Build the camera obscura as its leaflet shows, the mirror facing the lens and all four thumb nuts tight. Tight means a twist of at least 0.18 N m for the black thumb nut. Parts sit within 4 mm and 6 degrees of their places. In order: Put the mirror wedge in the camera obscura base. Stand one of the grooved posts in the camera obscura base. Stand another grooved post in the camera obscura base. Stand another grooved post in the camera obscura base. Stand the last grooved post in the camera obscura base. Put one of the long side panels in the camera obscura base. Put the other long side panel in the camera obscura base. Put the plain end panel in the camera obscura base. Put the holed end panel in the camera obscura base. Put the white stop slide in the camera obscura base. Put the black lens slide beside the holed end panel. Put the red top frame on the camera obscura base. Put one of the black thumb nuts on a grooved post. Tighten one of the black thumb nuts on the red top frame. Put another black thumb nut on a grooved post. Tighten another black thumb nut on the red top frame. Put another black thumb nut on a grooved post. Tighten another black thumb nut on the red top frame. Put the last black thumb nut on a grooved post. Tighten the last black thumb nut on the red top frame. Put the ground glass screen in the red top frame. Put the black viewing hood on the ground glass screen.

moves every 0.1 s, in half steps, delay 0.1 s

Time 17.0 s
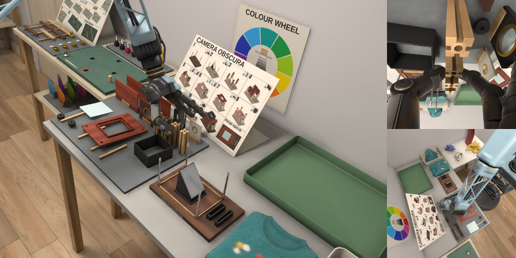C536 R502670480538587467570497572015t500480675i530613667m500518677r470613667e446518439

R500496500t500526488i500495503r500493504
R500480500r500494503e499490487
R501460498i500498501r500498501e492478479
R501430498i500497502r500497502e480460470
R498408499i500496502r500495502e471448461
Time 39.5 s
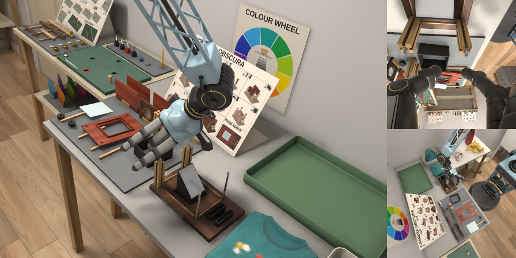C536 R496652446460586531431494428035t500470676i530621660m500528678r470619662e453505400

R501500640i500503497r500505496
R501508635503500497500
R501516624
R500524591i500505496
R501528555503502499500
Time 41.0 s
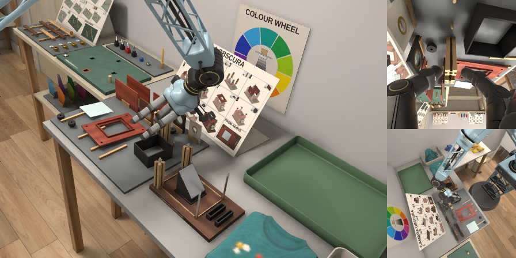C536 R496667486462586533430497428035t500470676i530625657m500528678r470623659e460521419

R499516497e509508495
hold
hold
hold
Rt500504500m500496500
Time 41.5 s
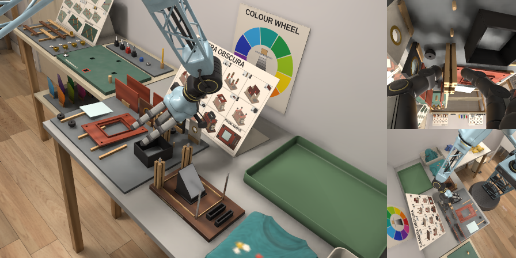C536 R496670486462586533430497428035t500470676i530625657m500528678r470623659e462522419

Rt500507500m500493500
Rt500510500m500490500
Rt500512500m500489500
Rt500504499i500499501m500495498r500501499
Rt500512495i500495505m500481492r500499501
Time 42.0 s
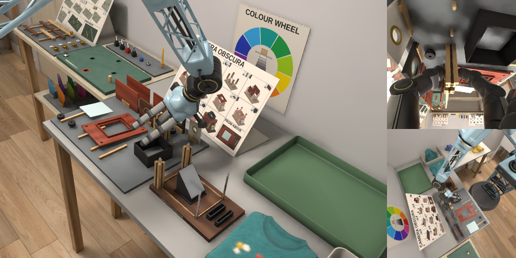C536 R496670486462586533430497428018t500479677i530625657m500520679r470623659e462522419

Rt500521490i500493506m500466482r500496504
Rt500527486i500493506m500459476r500492506
Ri500492506r500491507
Rt500527487i500492506m500459477r500492506
Ri500492506r500492505
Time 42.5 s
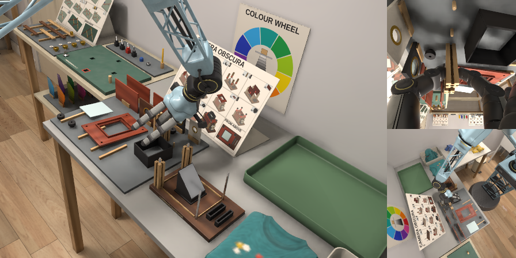C536 R496670486462586533430497428015t500480675i530617664m500518677r470615665e462522419

Ri500492505r500492505
Ri500492505r500493504
R500488500i500494504r500492504
R500468500i500493504r500493504
R503438493i500495502r500494503
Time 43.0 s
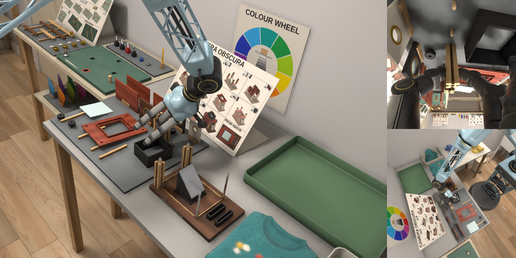C536 R496669486462586533430497428015t500481675i530605672m500518677r470604672e461521419

R507410479i500498501r500494503
R515402454i500497501r500496501
R525410426i500496502r500497501
R533426403499500502500e479460441
R536440389e487470438
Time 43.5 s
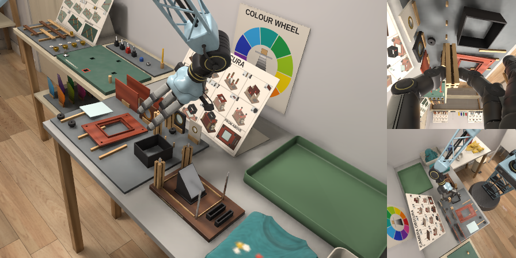C536 R500648476463587533430498429015t500481675i530599675m500518677r470595676e452508411

R539452384i500498501e495478441
R537462381
R537474377
R539484373
R540492371
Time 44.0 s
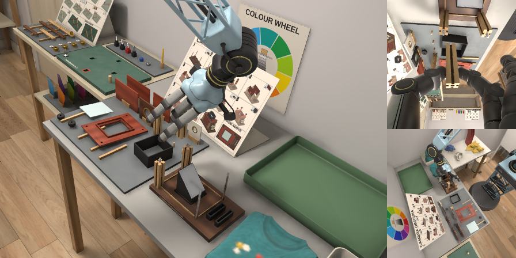C536 R510635445463587533430497429015t500481675i530596676m500518677r470595676e450502396

R540498371
R538504375e523516447
R536510380e525520447
R529516401e522520459
R519522434
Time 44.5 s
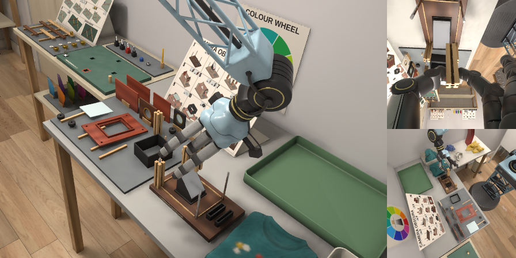C536 R522635408462586533430497429015t500481675i530596676m500518677r470595676e456506380

R510518467
R503510488
R501502498
hold
hold
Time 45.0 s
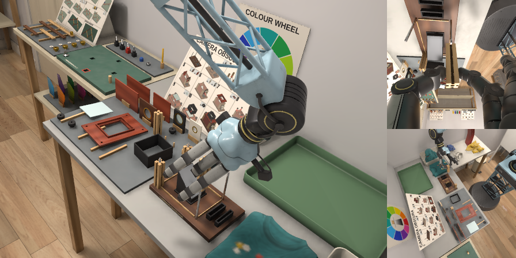C536 R524639401462586533430497429015t500481675i530596676m500518677r470595676e458508378

R499502502
R499506502497500501500
R499510502497498503500
R499510502496498505500
R500510500
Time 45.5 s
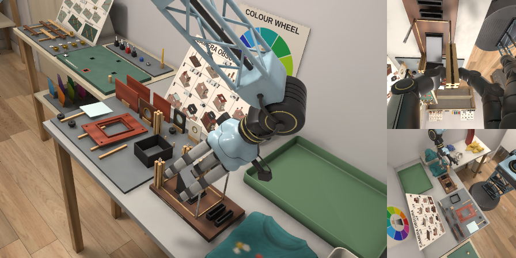C536 R523640402461586531431495428015t500481675i530596676m500518677r470595676e459508379

R502508501
R502506501
R502504501
hold
R499500502
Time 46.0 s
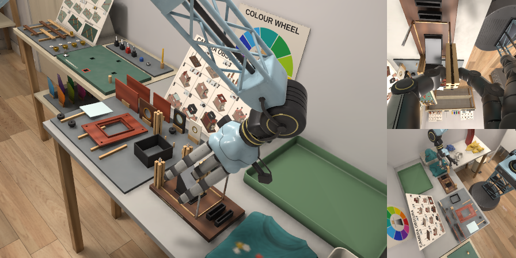C536 R524642402460586530431493428015t500481675i530596676m500518677r470595676e461510380

hold
R497500501
R498502499
hold
R501502498
